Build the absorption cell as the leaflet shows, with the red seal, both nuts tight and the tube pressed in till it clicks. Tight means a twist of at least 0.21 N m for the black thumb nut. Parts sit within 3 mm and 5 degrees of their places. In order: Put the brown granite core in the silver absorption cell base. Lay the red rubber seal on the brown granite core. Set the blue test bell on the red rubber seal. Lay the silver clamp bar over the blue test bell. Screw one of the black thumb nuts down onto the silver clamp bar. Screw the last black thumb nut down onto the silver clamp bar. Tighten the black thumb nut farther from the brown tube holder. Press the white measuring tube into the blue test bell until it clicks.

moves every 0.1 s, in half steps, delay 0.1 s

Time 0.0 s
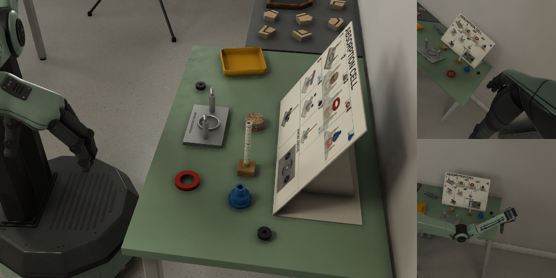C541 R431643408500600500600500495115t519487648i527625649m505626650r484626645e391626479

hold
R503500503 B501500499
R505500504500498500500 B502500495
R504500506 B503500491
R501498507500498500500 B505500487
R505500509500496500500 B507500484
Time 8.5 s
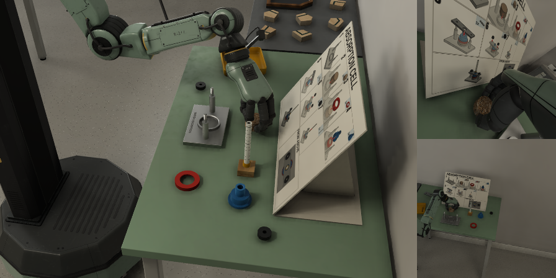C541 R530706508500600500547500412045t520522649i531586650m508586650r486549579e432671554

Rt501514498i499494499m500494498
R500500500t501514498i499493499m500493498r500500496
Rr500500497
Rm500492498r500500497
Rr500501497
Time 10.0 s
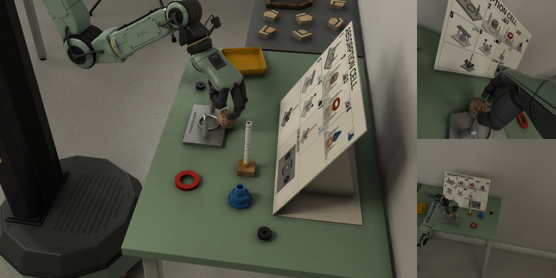C541 R507695507501600500574499432025t521535647i530580649m508579648r486551568e412679554

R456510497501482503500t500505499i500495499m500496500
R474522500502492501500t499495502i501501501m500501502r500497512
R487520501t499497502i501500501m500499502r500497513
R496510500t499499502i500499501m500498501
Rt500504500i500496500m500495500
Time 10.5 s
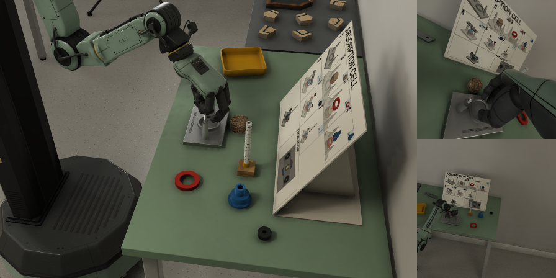C541 R500699507501600500579499439024t520535648i531578650m508577650r486548578e405680556

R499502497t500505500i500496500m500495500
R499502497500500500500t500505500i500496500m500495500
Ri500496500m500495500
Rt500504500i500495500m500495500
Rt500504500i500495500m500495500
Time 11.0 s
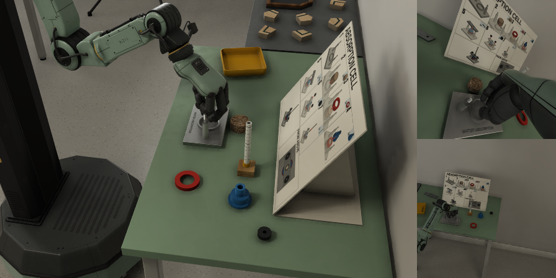C541 R500699507500600499580499439010t520541649i531571650m508569650r486548580e405680556

Rt500504500i500495500m500495500
Rt500504500i500495500m500495500
R499498497t500499500i500501500m500503500
R499484497t500495500i500506500m500509500
R501466498t500491500i500510500m500512500
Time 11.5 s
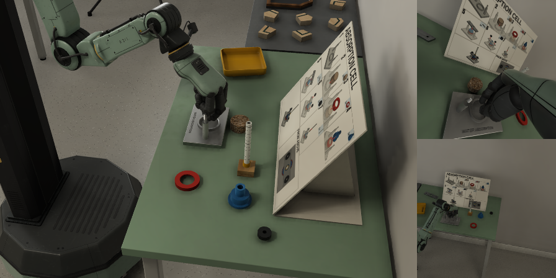C541 R500698506500600499579499439005t520544649i531568650m508568650r486548580e406680556

R512454498500508500500t500489500i500511500m500512500
R524452499500516500500t500489500i500511500m500511500
R532466500502530501500t500489500i500511500m500511500
R537484500502546501500t500489500i500511500m500511500
R539498499500554500500t500488500i500511500m500511500
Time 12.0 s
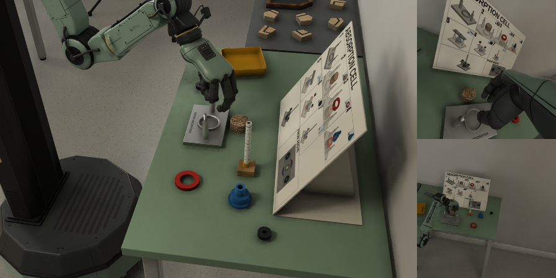C541 R506688506500600500563500422039t520527649i531585650m508586650r486548580e417677553

R541504500498554499500t500488500i500511500m500511500
R540506502498554499500t500490500i500510500m500509500
R539510501499554502500
R537518500499544502500
R535528499500530500500
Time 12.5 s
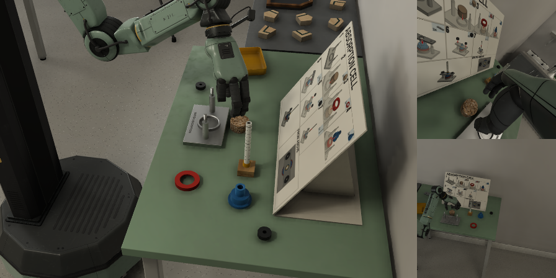C541 R517691506500600500518500402065t520514649i531598650m508598650r486548580e433670554

R522532500500518500500
R506532500
R500522500
hold
R500500500
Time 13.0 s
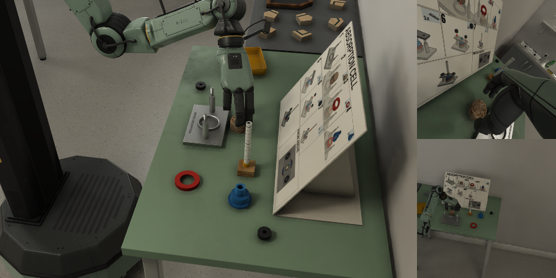C541 R520697506500600500510500400066t520514649i531599650m508599650r486548580e435669554

hold
hold
R500514500
R500530500
R500536500
R500534500
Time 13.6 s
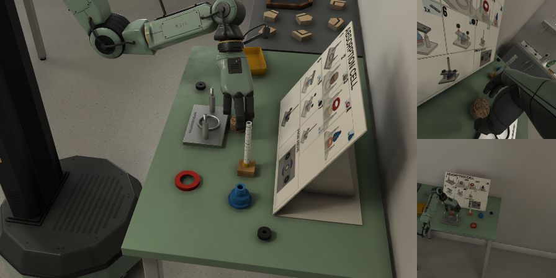C541 R520702506500600500510500401066t520514649i531599650m508599650r486548580e434670555

R500522500
hold
hold
Rt500503500i500499500m500499500
Rt500506500i500495500m500495500
Rt500506500
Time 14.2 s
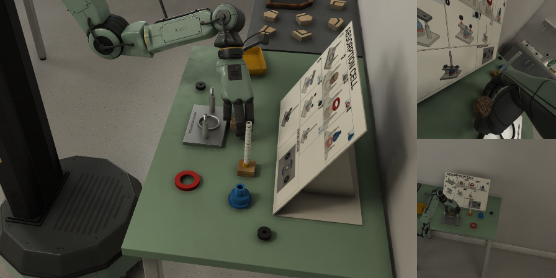C541 R520706506500600500510500401061t520517649i531597650m508597650r486548580e432671555

Rt500505500i500495500m500495500
Rt500504500i500495500m500495500
Rt500503500i500495500m500495500
Rt500503500i500495500m500495500
Rt500504500i500495500m500495500
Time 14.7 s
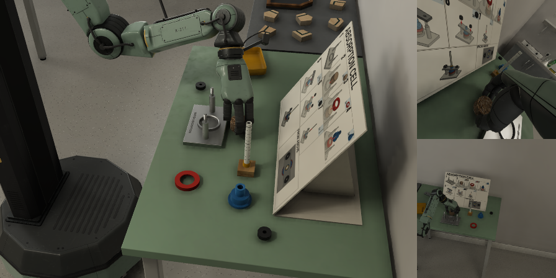C541 R520706506500600500510500401047t520522649i531589650m508589650r486548580e432671555

Ri500495500m500495500
Rt500499500i500495500m500499500
Rt500504499i500499499m500498499r500500499
Rt500510498i499498499m500497498r500500497
Rt501515497i499496499m500495498r500500496
Rt501513498
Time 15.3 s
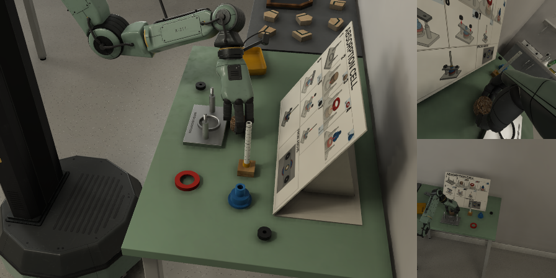C541 R520706506500600500510500401043t520524648i531586650m508587649r486549578e432671555

Ri499494499m500494499r500500497
Rr500500497
Rr500500497
R500498500r500501497
R500484500r500501497
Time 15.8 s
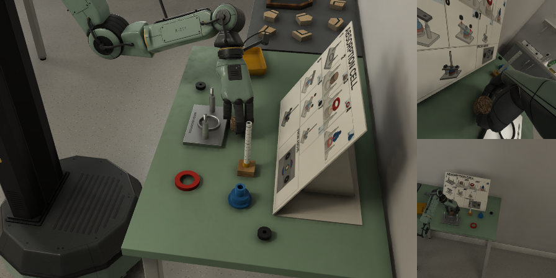C541 R520706506500600500510500401043t520525648i530586650m508587650r486549573e432671555

R500464500
R489452500500494500500r500501497
R478452502500488500500
R473466502500480500500
R478482500500472500500t500512498m500493498r500502498
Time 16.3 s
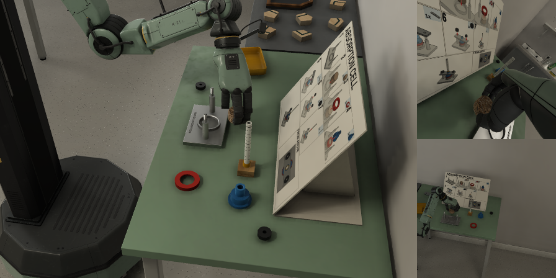C541 R517696506500600500517500401043t520525648i530586650m508587650r486550569e430672555

R480492500500468500500
R478496500500466500500
R474498500500466500500
R472500499500468500500
R474502500500468500500
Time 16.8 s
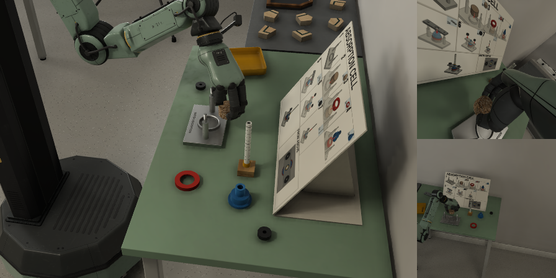C541 R511694506500600499544499410042t520525648i530586650m508586650r486552567e421676555

R474502500500466500500
R476502501501466498500
R478502502501468498500
R478502500502470501500
R478506500502472501500
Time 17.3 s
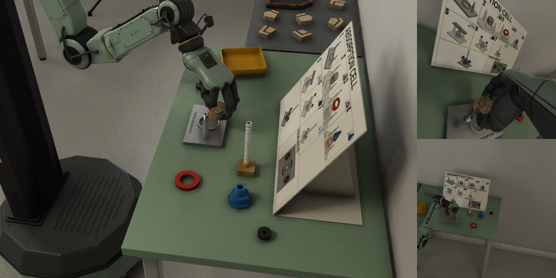C541 R504695506501600499572499431042t520525648i530586650m508586650r486552567e410679555

R481514499500482500500
R483522499
R490518502
R497506501
hold
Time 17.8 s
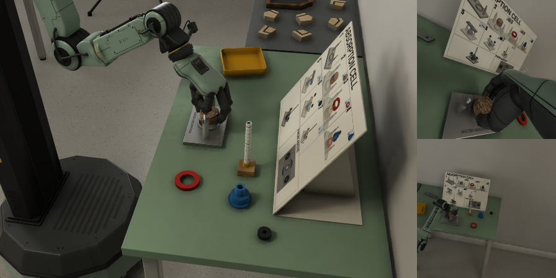C541 R500698506501600500579499439042t520525648i530586650m508586650r486552567e405680556

hold
hold
R498506499
R497510501
R496512500
R497512501
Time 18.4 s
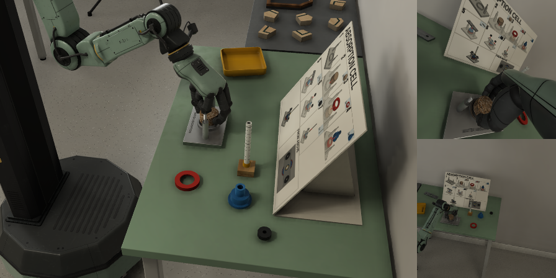C541 R500700507500600499579499439042t520525648i530586650m508586650r486552567e405680556

R497508497
R498506495
R500504494
R504504495
R505504498
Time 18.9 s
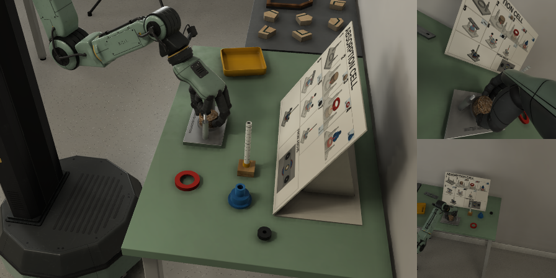C541 R499701507500600499579499439042t520525648i530586650m508586650r486552566e404681557

R504502502
R499500502
R495500502
R494500500
R495500496
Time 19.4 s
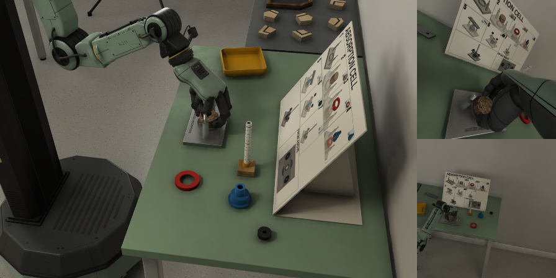C541 R500702507500600499579499439042t519525648i530586650m508586650r486552567e403681557

R497502497
R501504498
R501504498
hold
R499502497
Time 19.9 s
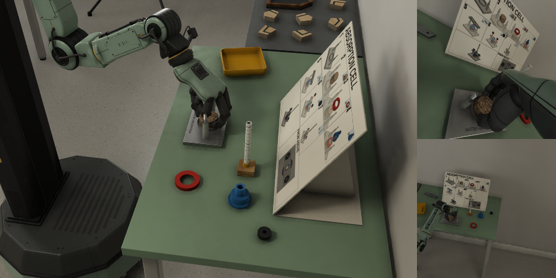C541 R500703507500600499579499439042t519525648i530586650m508586650r486552567e403681557

hold
Rt501509499i500496500m500495499
R499502497502498501500t500503500i500499500m500498500
R499502497502496501500t500499500i500501500m500501500
R499502497503494499500
R501502498503494499500t500499500i500501500m500501500
R501498498i500501500m500502500
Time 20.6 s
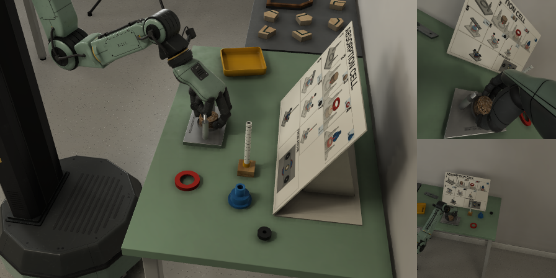C541 R500703507501600499582499442046t520523649i531587650m508587649r486552567e403681557

R499494497t500497500i500503500m500504500
R498486499t500494500i500507500m500508500r500498503
R498476499t500491500i500510500m500510500r500498505
R501464498t500490500i500511500m500510500r500497511
R500456494t500494500r500498508
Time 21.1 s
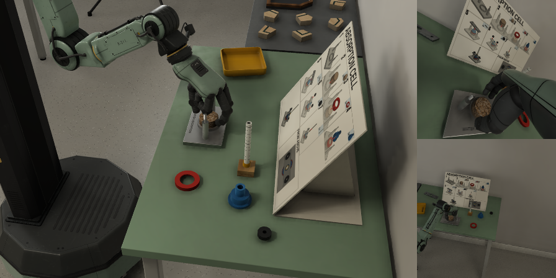C541 R499698507501600500582499442066t520514649i531598650m508598650r486549573e405680556

R493452469t500497500r500499510
R485456442r500500504
R480480422500502500500r500500501
R478506408
R477520404499504502500
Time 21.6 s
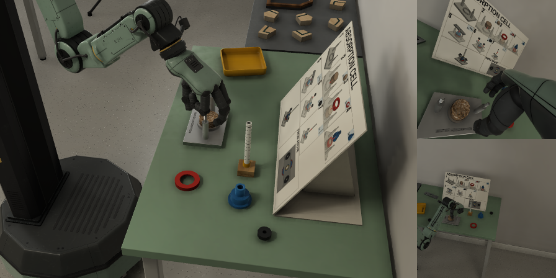C541 R496690493501600500581499442072t519511649i531602650m508601650r486548580e410678550

R477520406
R477520406500502500500
R475518405
R475520409498502499500
R479524422498504499500
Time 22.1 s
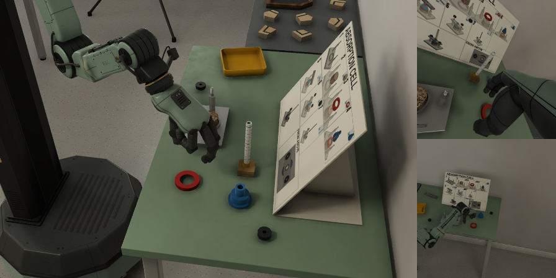C541 R488696464500600501580500440072t519511649i531602650m508601650r486548580e411675536

R487526447
R494526474
R499516493
R500506500
hold
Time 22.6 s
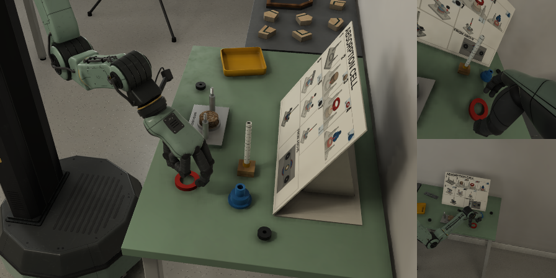C541 R486701456500600500579500439072t519511649i531602650m508601650r486548580e411674533

hold
R499514502498500499500
R499528502
R499530502
R502524501
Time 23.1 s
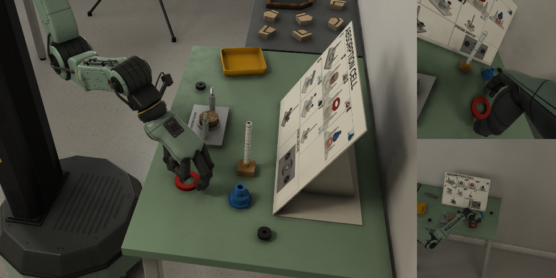C541 R486706456501600500579499439072t519511649i531602650m508601650r486548580e409675535

R502514501
R500506500
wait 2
Rt500503500i500496500m500497500
Rt500505500i500495500m500495500
Ri500495500
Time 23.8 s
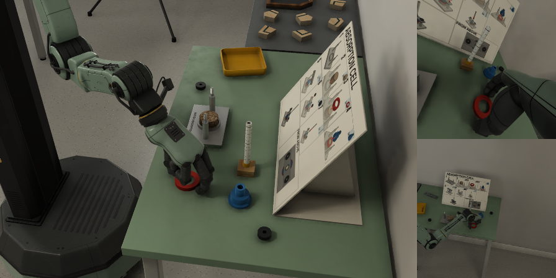C541 R487707456501600500579499439070t520511649i531600650m508600650r486548580e409675535

Rt500505500i500495500m500495500
Rt500505500i500495500m500495500
Ri500495500m500495500
Rt500505500i500495500m500495500
Rt500505500i500495500m500495500
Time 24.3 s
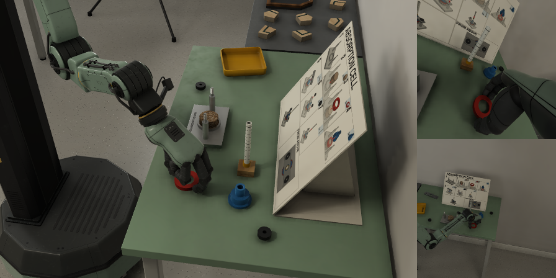C541 R486707456501600500579499439059t520514649i531593650m508592650r486548580e409675535

Rt500505500i500495500m500495500
Rt500505500i500495500m500495500
Rt500501500i500495500m500501500
Rt500505500i500499500m500499500
Rt500509499i499498499m500497499r500500497
Rt500510499r500500496
Rt501510499i499496499m500496499
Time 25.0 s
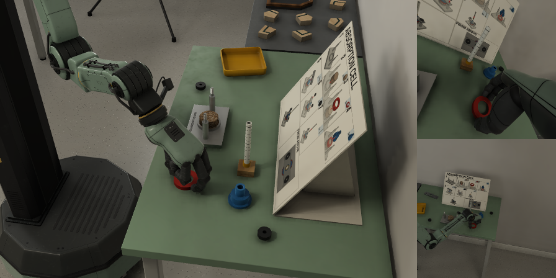C541 R486707456501600500579499439053t519516649i531588650m508588650r486548578e409675535

R500490500t501509499r500500496
R500468500t500508500i500496500
R500440500t500507500r500500497
R500416500t500506500r500501497
R502404510i500497499m500497499
